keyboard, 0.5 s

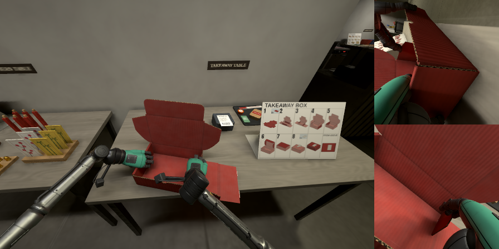R 23 517 297, 2 99 14, 13 -14 98, 96, tips 15 -20 118, 21 114 120, 4 115 120, -12 116 117, -28 112 97. L -205 564 391, 10 83 55, -98 1 18, 6, tips 13 -41 123, 21 -61 124, 4 -62 124, -12 -62 121, -27 -63 109. Base. Head -5 35. Camera 1369, 0 63 78, 100 0 0

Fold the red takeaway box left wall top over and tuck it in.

L> r17 w1 k3 j1 x6 thumb -1 6 2 index 0 -2 1 middle 0 -2 1 ring 0 -1 2 little 0 -1 0
